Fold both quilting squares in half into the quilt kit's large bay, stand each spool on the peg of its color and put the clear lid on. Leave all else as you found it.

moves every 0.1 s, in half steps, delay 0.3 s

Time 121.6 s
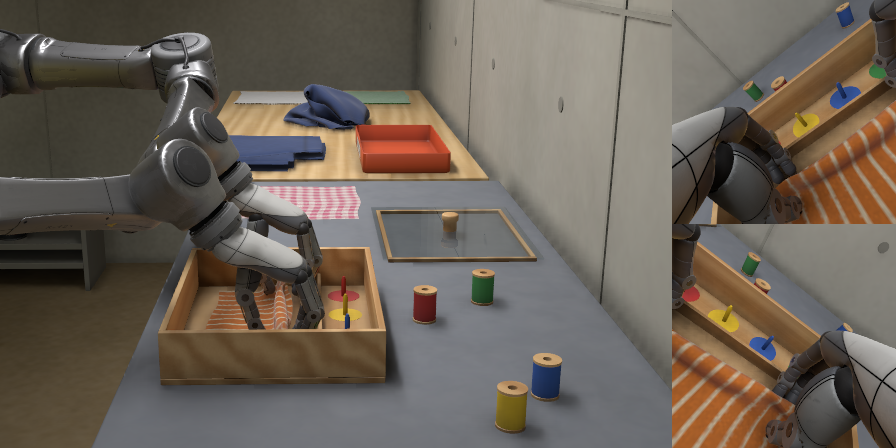C516 R483610512506600500600494502022t515531634i525570635m506570635r489570631e380554461 L482609555506600500400506499022t515469634i525430636m507430635r489430632e436544642

R480442502498500507500t499496500i500504500m500504500r500504500 L482440501498500507500t499504500i500496500m500496500r500496500
R449436502498500510500t499492500i500508500m500508500r500508500 L449436502500500511500t499507500i500493500m500493500r500493500
R428436500500500511500t498490500i500510500m500510500r500510500e465434489 L426438501500500511500t498510500i500490500m500490500r500490500
R417442500500500514500 L415442501501500513500i500492500m500492500r500492500
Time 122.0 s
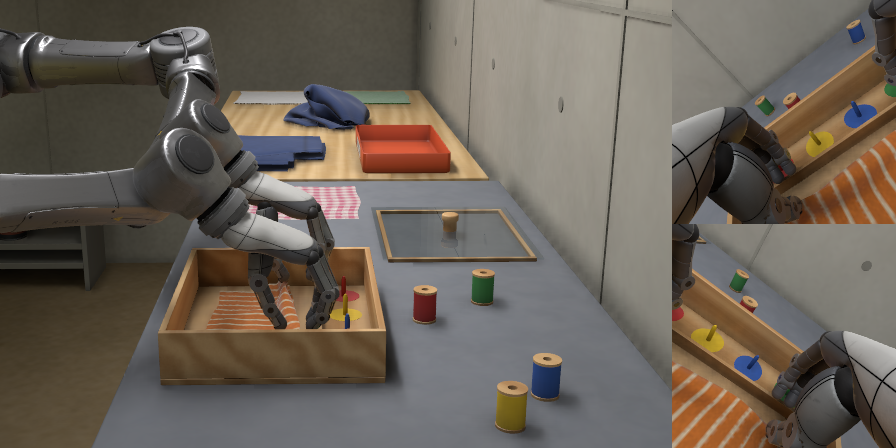C516 R488604512512599501599488502022t515531634i525570635m506570635r489570631e381554462 L487603555512599500401512499022t515469634i525430636m507430635r489430632e436541642

R434458500500500511500 L435460502500500511500
R469482502 L470484501501500507500
L494496500
R501500501500500503500
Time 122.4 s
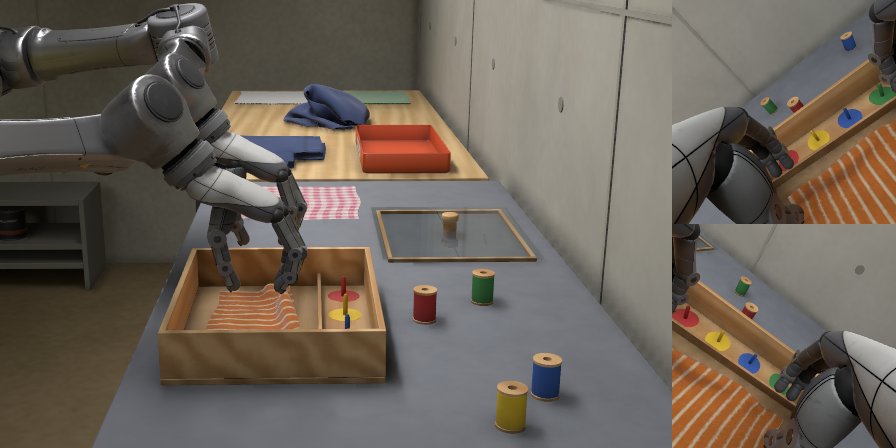C516 R474591512504600500600496502042t514522634i525580635m507580636r489581631e373540459 L473590555504600500400504499041t514478634i525420636m507421635r489420632e436532644

L497498503
hold
hold
hold
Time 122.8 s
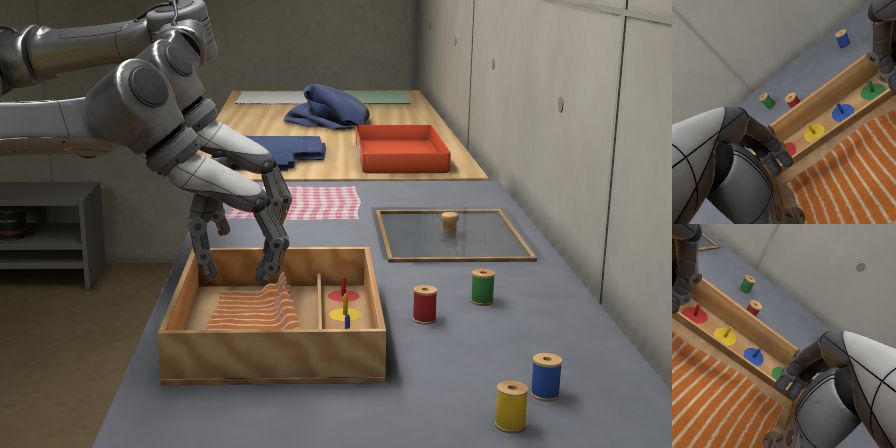C516 R470589512501600500600499502044t514521634i525581635m507581636r489582631e371538459 L469589554501600500400501499044t514479634i525419636m507419635r489418632e436530644

R497498503
hold
R496496501 L496498501
hold
